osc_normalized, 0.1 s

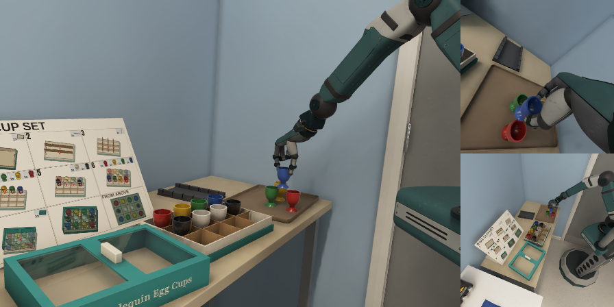R 563 303 131, 0 0 -100, 87 49 0, 23, tips 15 20 124, 15 71 125, 6 45 63. Base. Camera -521 615 354, 98 -13 -16, -12 -99 6

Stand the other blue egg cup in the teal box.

[-0.113, 0.101, -0.003, -0.003, -0.005, 0.066, 0.83, 0.000, 0.000, 0.000, 0.000, 0.000, 0.000, 0.000, 0.000, 0.000, 0.000, 0.000, 0.000]
